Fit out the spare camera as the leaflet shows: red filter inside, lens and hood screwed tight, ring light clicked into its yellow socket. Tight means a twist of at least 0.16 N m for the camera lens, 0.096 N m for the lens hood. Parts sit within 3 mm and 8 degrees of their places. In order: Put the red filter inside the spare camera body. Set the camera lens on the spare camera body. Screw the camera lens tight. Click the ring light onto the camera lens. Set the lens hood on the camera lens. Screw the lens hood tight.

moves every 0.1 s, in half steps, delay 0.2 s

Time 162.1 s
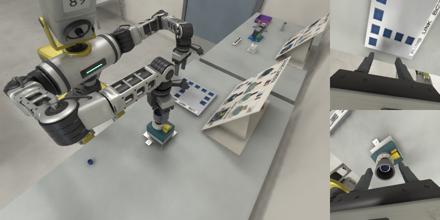C549 R500634358499600499548500412071e446582311 L527642439500600500441500419059e502604505

R500500500500500500497
R500500500500500500497
R500500500500500500497
R500500500500500500497
R500500500500500500497
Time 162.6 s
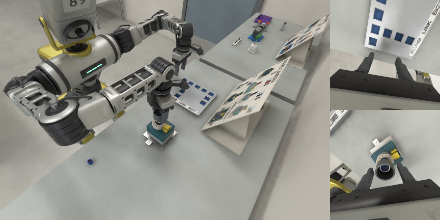C549 R500634358499600499548500412064e446582311 L527642439500600500441500419059e502604505

R500500500500500500497
R500500500500500500497
R500500500500500500497
R500500500500500500497
R500500500500500500497
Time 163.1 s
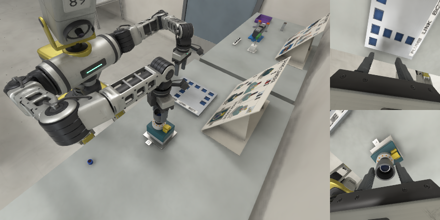C549 R500634358499600499548500412056e446582311 L527642439500600500441500419059e502604505

R500500500500500500497
R500500500500500500497
R500500500500500500497
R500500500500500500497
R500500500500500500497
